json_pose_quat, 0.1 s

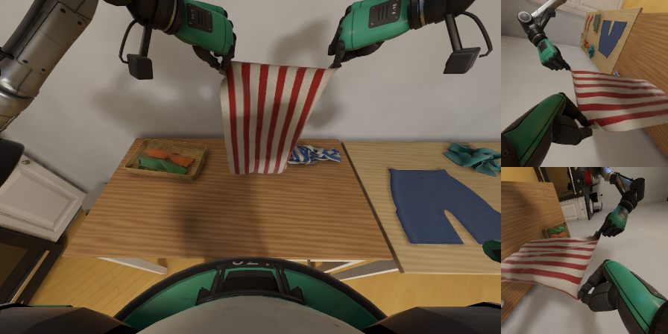R 502 -199 1349, 67 0 -74, 2 100 2, 0, tips 8 44 123, 18 44 123, 6 45 63, -10 43 56, -22 42 50. L 501 66 1343, 67 -1 -74, -2 100 -2, 0, tips 14 -38 126, 17 -51 126, 7 -45 63, -10 -43 56, -22 -41 51. Base. Head 0 52. Camera 76 0 1504, 62 0 -79, 0 -100 0
{"right": {"position": [0.502, -0.199, 1.349], "rotation": [0.358, 0.015, 0.934, 0.006], "gripper": 0.000, "thumb": [0.008, 0.044, 0.123], "index": [0.018, 0.044, 0.123], "middle": [0.006, 0.045, 0.063], "ring": [-0.010, 0.043, 0.056], "little": [-0.022, 0.042, 0.050]}, "left": {"position": [0.501, 0.066, 1.343], "rotation": [0.361, -0.013, 0.932, -0.008], "gripper": 0.000, "thumb": [0.014, -0.038, 0.126], "index": [0.017, -0.051, 0.126], "middle": [0.007, -0.045, 0.063], "ring": [-0.010, -0.043, 0.056], "little": [-0.022, -0.041, 0.051]}, "base": [0.000, 0.000, 0.000], "head": [-0.001, 0.906]}

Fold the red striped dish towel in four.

{"right": {"position": [0.502, -0.199, 1.350], "rotation": [0.359, 0.016, 0.933, 0.006], "thumb": [0.017, 0.060, 0.117], "index": [0.021, 0.030, 0.116], "ring": [-0.010, 0.043, 0.055]}, "left": {"position": [0.502, 0.067, 1.343], "rotation": [0.362, -0.014, 0.932, -0.007], "thumb": [0.017, -0.061, 0.117], "index": [0.021, -0.032, 0.118], "middle": [0.007, -0.044, 0.063], "little": [-0.021, -0.041, 0.051]}, "head": [0.000, 0.905]}
